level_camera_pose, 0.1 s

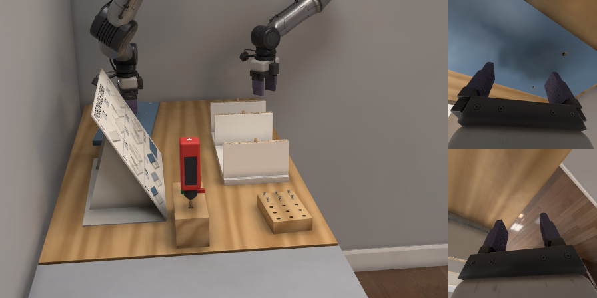R 127 598 2121, -1 100 0, 62 0 78, 60. L -318 636 2070, 0 100 0, -28 0 96, 94. Base. Camera 1477, 0 36 93, 100 1 0
R532650780499600500562500578060 L420659767500600500472500596094 B500500500

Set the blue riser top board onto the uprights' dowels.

L420664768500600500471500596094
